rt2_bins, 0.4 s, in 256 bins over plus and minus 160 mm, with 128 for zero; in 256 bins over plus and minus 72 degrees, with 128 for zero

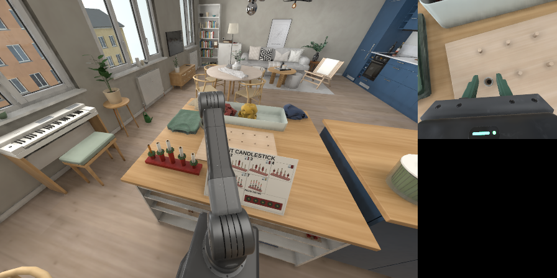R 800 179 85, 52 -10 -85, -18 -98 0, 40. Base. Head 15 40. Camera -85 23 755, 74 19 -65, 25 -97 0

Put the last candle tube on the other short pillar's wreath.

0 128 127 110 128 128 128 162 128 128 128 128 128
